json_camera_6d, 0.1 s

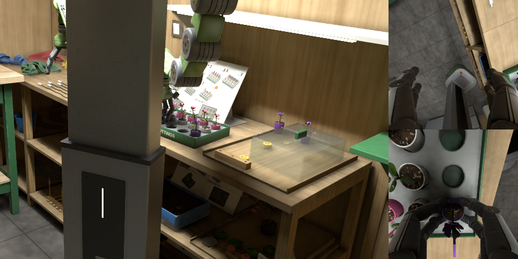R -141 -43 1846, -7 94 33, -63 21 -74, 19, tips 18 -18 145, 18 17 145, -18 20 146, -18 -20 146. L -509 -237 1751, -7 94 33, 93 -5 36, 126, tips 18 74 147, 18 -74 147, -18 -74 147, -18 74 147. Base. Camera 1473, 8 -94 -33
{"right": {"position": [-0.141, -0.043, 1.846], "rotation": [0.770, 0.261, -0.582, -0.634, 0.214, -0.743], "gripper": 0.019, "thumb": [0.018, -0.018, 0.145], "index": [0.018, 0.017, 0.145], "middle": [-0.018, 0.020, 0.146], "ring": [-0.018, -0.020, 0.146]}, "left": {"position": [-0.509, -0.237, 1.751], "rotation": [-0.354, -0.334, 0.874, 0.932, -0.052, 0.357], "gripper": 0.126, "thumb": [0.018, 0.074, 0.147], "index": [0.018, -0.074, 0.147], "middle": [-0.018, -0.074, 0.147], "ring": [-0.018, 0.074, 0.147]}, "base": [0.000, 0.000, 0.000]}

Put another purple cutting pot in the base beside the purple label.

{"right": {"position": [-0.141, -0.043, 1.846], "rotation": [0.770, 0.261, -0.582, -0.635, 0.215, -0.742], "gripper": 0.017, "thumb": [0.018, -0.018, 0.145], "index": [0.018, 0.017, 0.145], "middle": [-0.018, 0.020, 0.146], "ring": [-0.018, -0.020, 0.146]}, "left": {"position": [-0.509, -0.237, 1.751], "rotation": [-0.354, -0.335, 0.873, 0.932, -0.051, 0.358], "gripper": 0.126, "thumb": [0.018, 0.074, 0.147], "index": [0.018, -0.074, 0.147], "middle": [-0.018, -0.074, 0.147], "ring": [-0.018, 0.074, 0.147]}, "base": [0.000, 0.000, 0.000]}
